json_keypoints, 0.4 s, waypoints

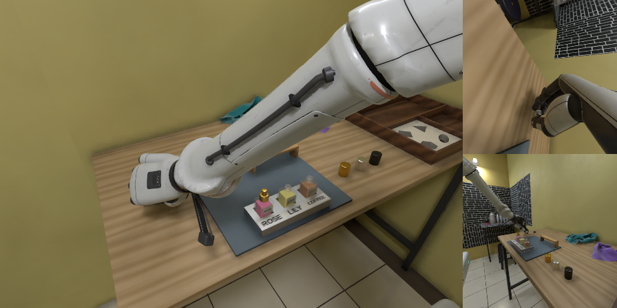R 635 293 39, 61 -30 -74, 42 91 -1, 12, tips 21 46 177, 34 80 178, 9 80 178, -14 59 84, -31 58 76. Camera 112 348 513, 75 -33 -58, -42 -91 -3
{"arm": {"points": [562.0, 328.4, 127.5, 628.1, 278.3, 39.4, 641.8, 307.6, 38.9], "thumb": [20.5, 46.3, 176.8], "index": [33.7, 79.7, 177.9], "middle": [8.5, 80.3, 178.1], "ring": [-14.1, 59.4, 83.6], "little": [-30.5, 57.6, 75.6]}}

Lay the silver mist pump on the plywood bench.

{"arm": {"points": [556.0, 332.6, 120.6, 628.5, 285.5, 36.8, 637.3, 303.4, 36.6], "thumb": [20.3, 51.5, 175.6], "index": [33.8, 78.3, 177.8], "middle": [9.2, 77.3, 176.8], "ring": [-14.2, 59.5, 83.5], "little": [-30.5, 57.5, 75.7]}}
